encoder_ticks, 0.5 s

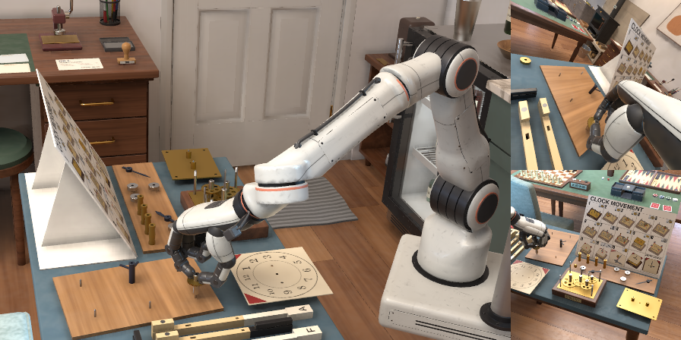R joints -57 19 96 -65 71 75, 504 435 48, 6 -2 -100, 96 -27 6, 0, tips 24 51 154, 26 81 156, 9 62 97, -14 59 86, -31 57 78. Torso joints 345. Base. Camera 70 1614 913, 25 -86 -45, -95 -31 7
1401,2262,3140,1308,2854,2898,0,24,51,154,26,81,156,9,62,97,-14,59,86,-31,57,78,345,0,0,2048

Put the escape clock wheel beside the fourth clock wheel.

1401,2255,3129,1310,2870,2877,0,25,54,153,27,78,155,9,62,94,-15,60,83,-31,57,76,345,0,0,2048
